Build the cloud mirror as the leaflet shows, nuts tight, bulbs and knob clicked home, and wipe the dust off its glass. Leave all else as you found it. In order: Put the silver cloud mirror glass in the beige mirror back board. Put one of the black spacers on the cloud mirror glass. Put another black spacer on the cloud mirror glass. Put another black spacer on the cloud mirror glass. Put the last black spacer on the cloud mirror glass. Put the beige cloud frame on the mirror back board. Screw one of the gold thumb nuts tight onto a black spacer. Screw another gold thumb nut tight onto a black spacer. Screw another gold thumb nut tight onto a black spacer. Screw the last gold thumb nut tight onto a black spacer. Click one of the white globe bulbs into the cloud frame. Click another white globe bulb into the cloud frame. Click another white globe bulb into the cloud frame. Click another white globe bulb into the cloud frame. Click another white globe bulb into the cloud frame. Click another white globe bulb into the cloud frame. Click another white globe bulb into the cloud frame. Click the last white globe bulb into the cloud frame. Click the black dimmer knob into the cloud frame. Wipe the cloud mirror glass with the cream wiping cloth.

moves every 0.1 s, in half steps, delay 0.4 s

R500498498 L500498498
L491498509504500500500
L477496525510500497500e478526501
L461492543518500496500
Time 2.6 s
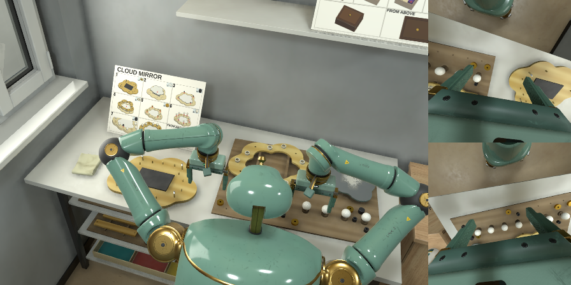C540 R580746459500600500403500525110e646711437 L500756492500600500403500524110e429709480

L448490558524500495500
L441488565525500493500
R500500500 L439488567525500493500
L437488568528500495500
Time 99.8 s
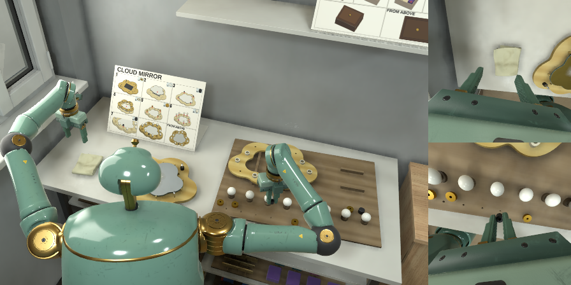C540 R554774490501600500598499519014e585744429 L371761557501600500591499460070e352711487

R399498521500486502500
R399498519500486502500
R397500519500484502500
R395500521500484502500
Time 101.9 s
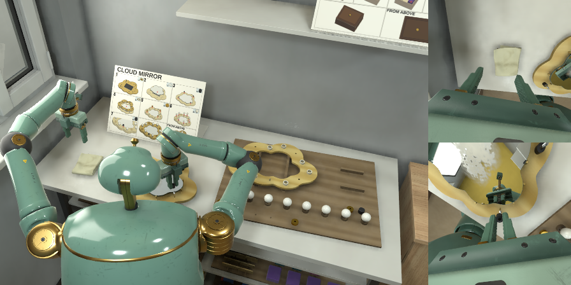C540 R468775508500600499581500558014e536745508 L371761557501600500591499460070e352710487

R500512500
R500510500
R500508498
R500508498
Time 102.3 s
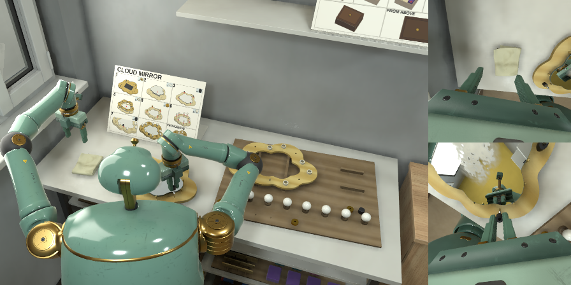C540 R469778508500600499581500559014e537747508 L371761557501600500591499460070e352710487

R500508500
R500508500
hold
hold
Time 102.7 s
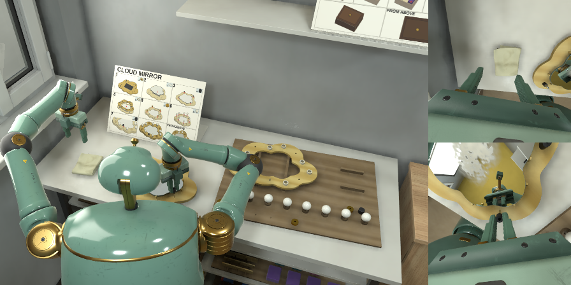C540 R469781508500600499581500558014e537749508 L371761557501600500591499460070e352710487

hold
R498504498
R498510498
R498514500
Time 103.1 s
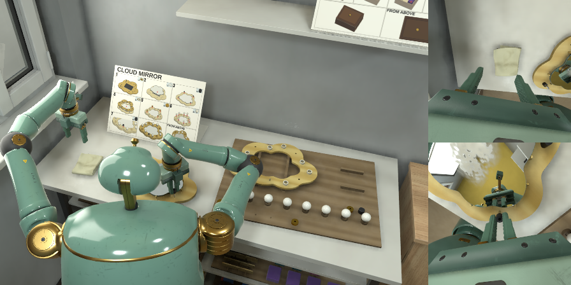C540 R469782508501600499581500558014e537750508 L371761557501600500591499460070e352711487

R500514500
R498516500
R498516500
R498512500
R498508500
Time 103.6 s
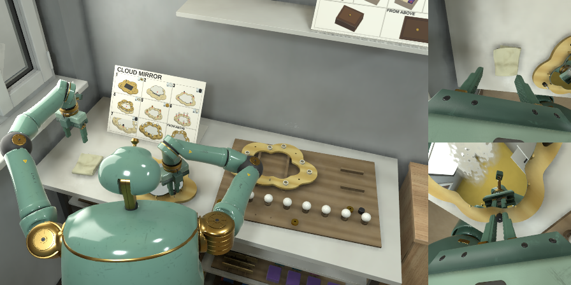C540 R469784508501600499581500558014e537751508 L371761557501600500591499460070e352710487

hold
hold
hold
R498500500502500500514
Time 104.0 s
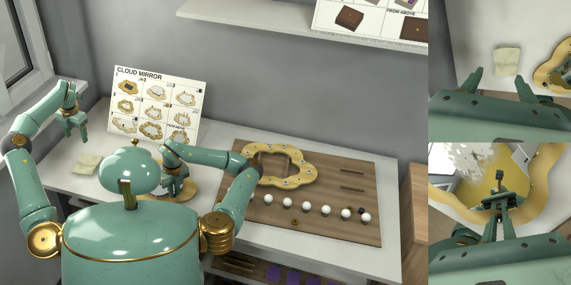C540 R469787508501600499581500558014e538753507 L371761557501600500591499460070e352710487

R498500500502500500509
hold
hold
hold
hold
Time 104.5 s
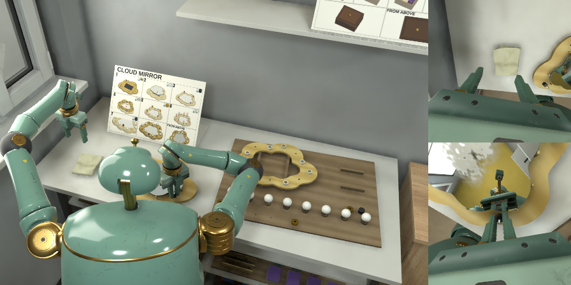C540 R469788508501600500581500558022e538753507 L371761557501600500591499460070e352710487

R500496498
R502490498
R502480498
R500470498
R500460498
R502450500
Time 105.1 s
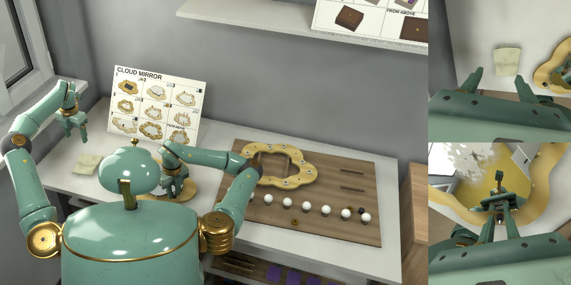C540 R469787508501600500581499558023e538753507 L371761557501600500592499460070e352710487

R522454504500494500505
R555468510500486500500
R583482516500480500511
R597494517500476500500e589494448
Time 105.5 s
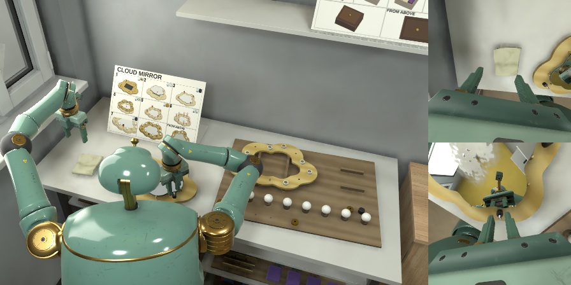C540 R469781508501600500581499558023e537749508 L371761557501600500591499460070e352710487

R602500519498474500506
R602500523498474500500
R604498523500474498506
R604498521502474498500
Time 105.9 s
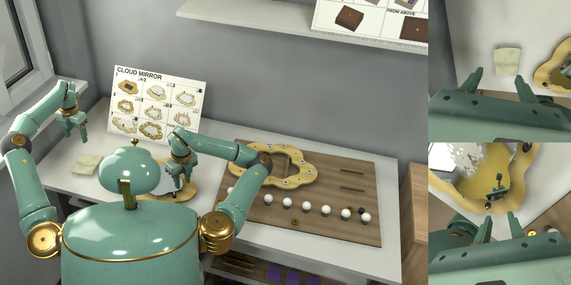C540 R480774510500600500575500566034e548742502 L371761557501600500591499460070e352710487

R602498521500474498506
R602498521500474498500
R602496521500474500506
R602498521500474500500
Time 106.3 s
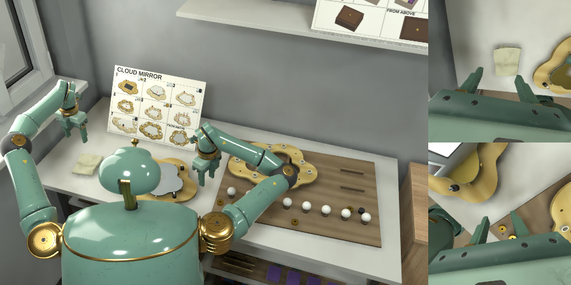C540 R502774515500600499561501579046e565741488 L371761557501600500591499460070e352711487

R604500523502474498506
R604500523502474498500
R604498521500474498506
R604498521500474498500
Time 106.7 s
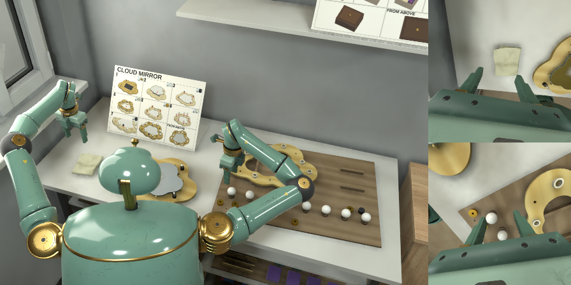C540 R524774520499600499544501590058e576740473 L371761557501600500591499460070e352711487

R594506520500476498504
R577518515502482498500
R551530511502488496500
R522536504
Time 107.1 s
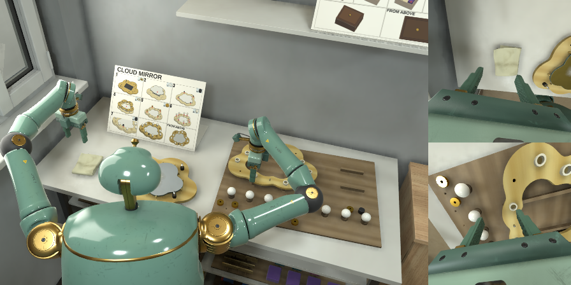C540 R547774525499600500525501597070e580741464 L371761557501600500591499460070e352711487

R504536502
R500532500
R500524498
R500518498
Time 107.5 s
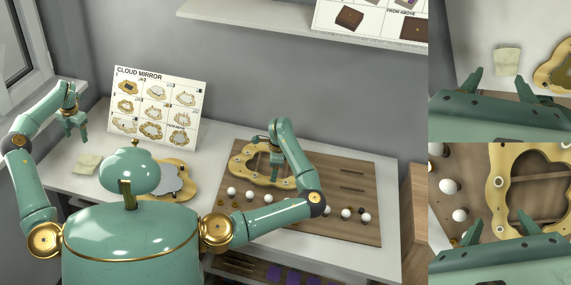C540 R564778528500600500511500599074e581742460 L371761557501600500591499460070e352711487

R500514500
R500510500
hold
hold
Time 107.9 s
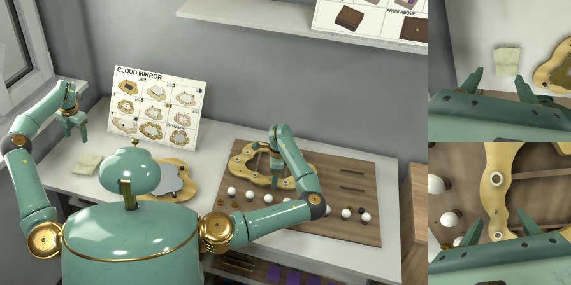C540 R564785528501600500510500599074e582744459 L371761557501600500591499460070e352711487

hold
hold
R498502498500500500492
R496504496500500500484
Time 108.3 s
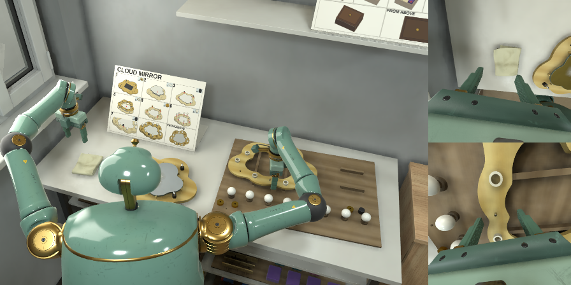C540 R564787528501600500510500599074e582745459 L371761557501600500591499460070e352711487

R498502494
R500500496
R500500498
R500500498500500500494
hold
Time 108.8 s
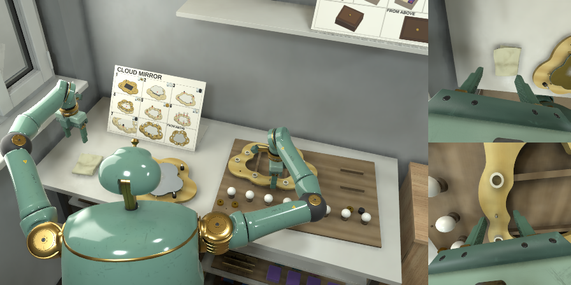C540 R564788528501600500510500599058e582745459 L371761557501600500591499460070e352711487

R500498498500500500460
R500498500500500500460
R498498500500500500490
R500498498500500500490
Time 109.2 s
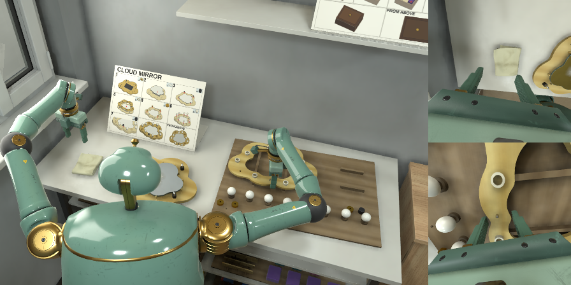C540 R564788527501600500510500599052e582745459 L371761557501600500591499460070e352711487

R500498498500500500490
hold
hold
hold
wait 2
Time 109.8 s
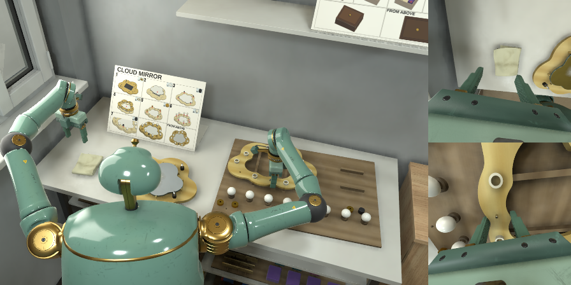C540 R564788527501600500511500599046e582745459 L371761557501600500591499460070e352711487

R500494498
R500490498
R500482500
R500474500
R500468500
R500462500
R498462498
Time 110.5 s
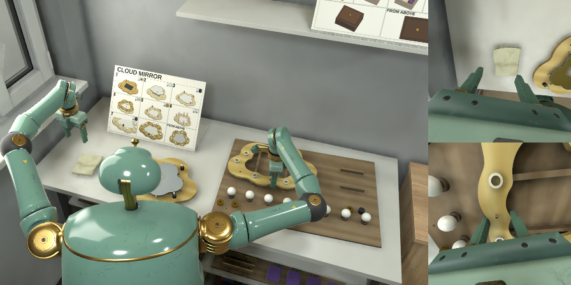C540 R564787527501600499511501599046e582745459 L371761557501600500591499460070e352711487

R498464498
R500472500
R500480500
hold
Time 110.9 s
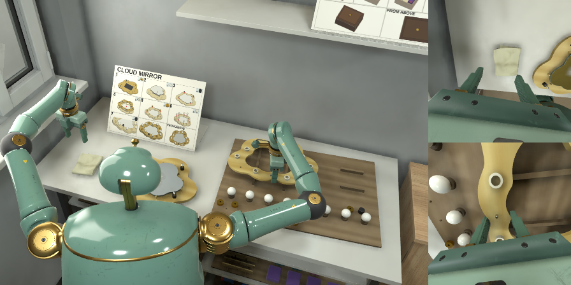C540 R564780527500600499511501599046e582744460 L371761557501600500591499460070e352711487

hold
hold
hold
hold
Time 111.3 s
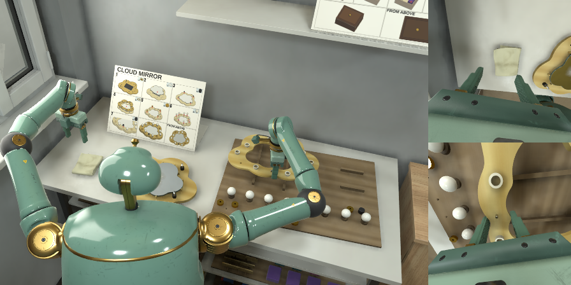C540 R564776527500600499511501599046e581742461 L371761557501600500591499460070e352711487

R481496493504500500500
R461496489
R441494482
R426494477500502502500
R418496476
R416496476
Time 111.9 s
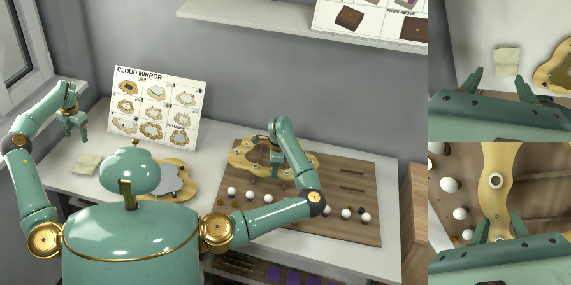C540 R562776527501600500511500599046e581742461 L371761557501600500591499460070e352711487

R416496478502502502500
R416496478
R418496476
R418496476500502500500e481490537
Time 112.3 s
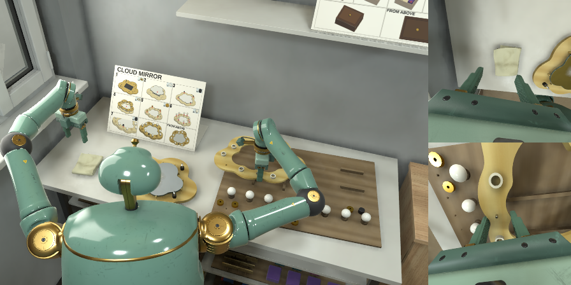C540 R547775523501600500512500599046e581742463 L371761557501600500591499460070e352711487

R416496478
R416496480
R417498482502500502500
R417498484502502502500
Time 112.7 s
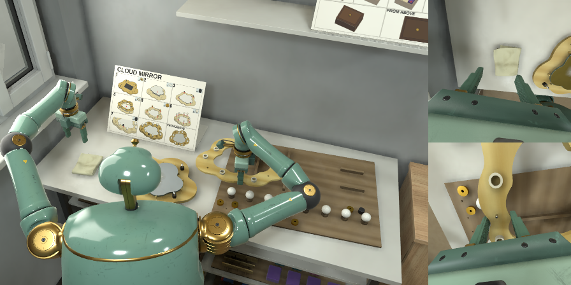C540 R529775518501600500513500599046e578741469 L371761557501600500591499460070e352711487

R417498484
R417498488
R417498490502502502500
R415498488
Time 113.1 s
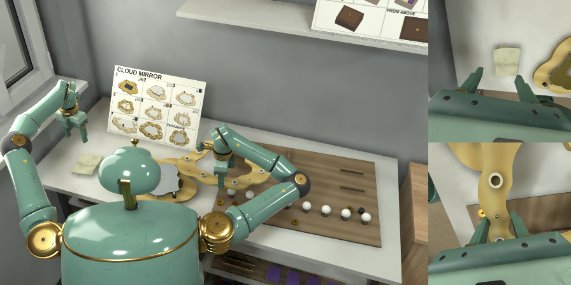C540 R509775513501600500515500599046e569740483 L371761557501600500592499460070e352711487

R415496490
R415496492
R415498494502500500500
R416498496502502500500
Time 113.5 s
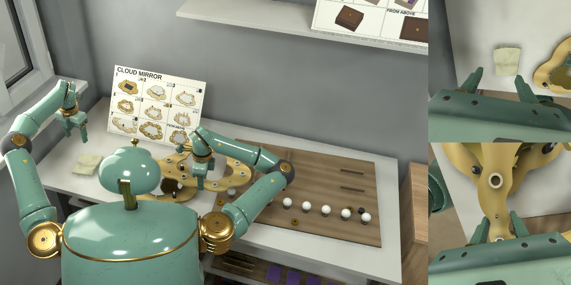C540 R493775511501600500517500599046e560740493 L371761557501600500591499460070e352711487

R416498496
R415498494
R413498494502500502500
R416500496502502502500
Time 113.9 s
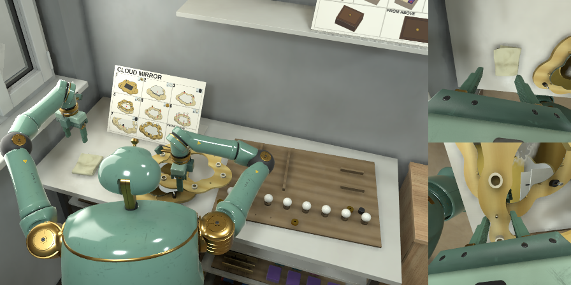C540 R474775509501600500517500598046e543739505 L371761557501600500591499460070e352711487

R428506497
R444512498
R470520498
R490524499
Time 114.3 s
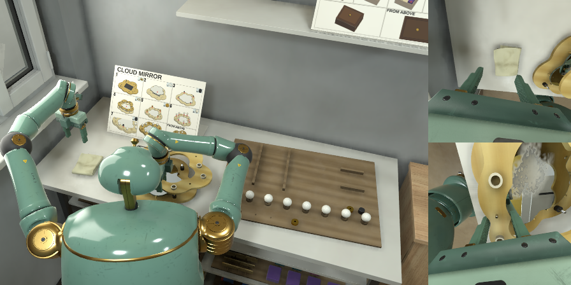C540 R455775508501600500518500598046e525738511 L371761557501600500591499460070e352711487

R500516498
hold
hold
hold
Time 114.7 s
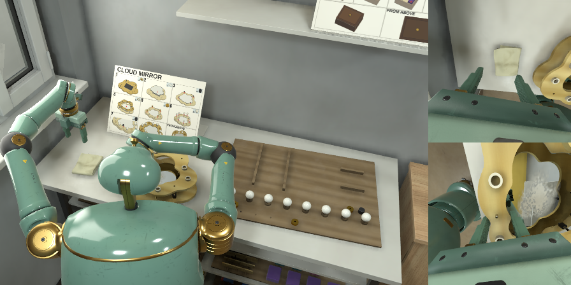C540 R443779508500600500519500598046e513741513 L371761557501600500591499460070e352711487

hold
R502502500502502500500
R502504500504504498500
R500502500
hold
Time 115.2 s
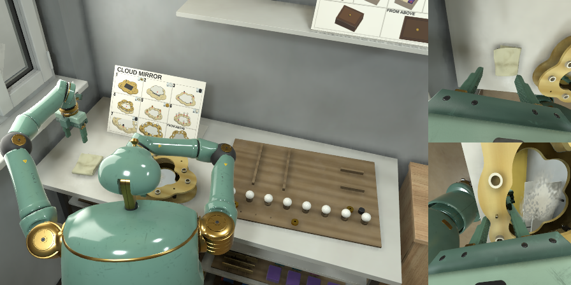C540 R443781508500600500519500598046e513742513 L371761557501600500591499460070e352711487

hold
hold
hold
R500500498
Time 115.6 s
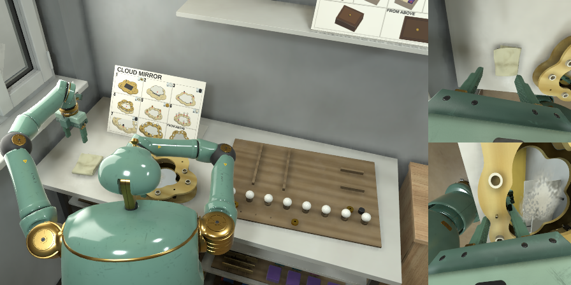C540 R443782508501600500521499598046e513742513 L371761557501600500591499460070e352711487

hold
R500502498502498500500
R500502498
R502502498
R502502500500500502500
R500504500
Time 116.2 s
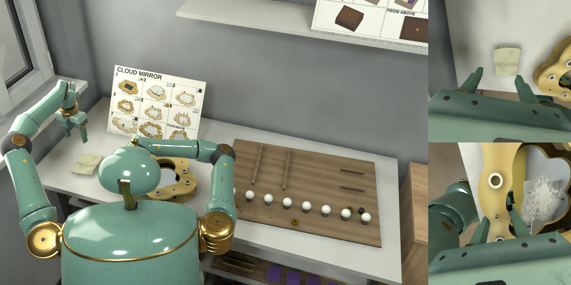C540 R443782508501600501521499598046e513742513 L371761557501600500591499460070e352711487

Re498510502
hold
R500498498
hold
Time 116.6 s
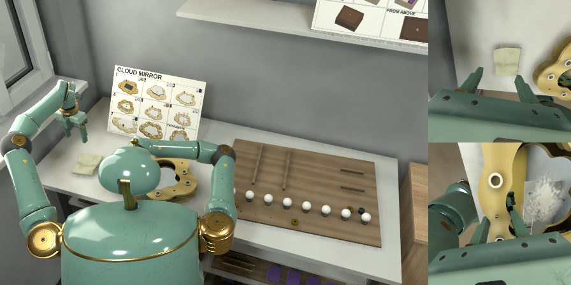C540 R443783508500600500520500598046e514743513 L371761557501600500591499460070e352711487

hold
hold
R500502500
R500504500
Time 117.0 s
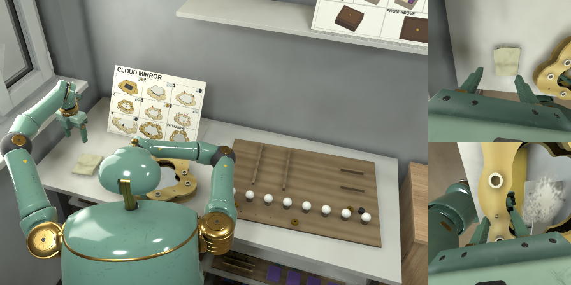C540 R443784508500600500520500598046e513745514 L371761557501600500591499460070e352711487

R502506500
R502506498
R502506498
R500504500
R500504500
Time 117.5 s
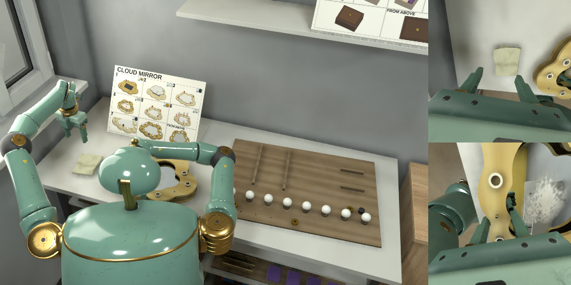C540 R443785508500600500520500598046e513745514 L371761557501600500591499460070e352711487

hold
hold
hold
hold
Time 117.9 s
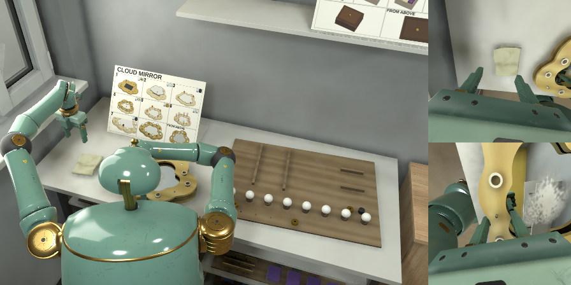C540 R443786508500600501520499598046e513746514 L371761557501600500592499460070e352711487

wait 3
R500500498
hold
R500500498500502500500
hold
R500502498
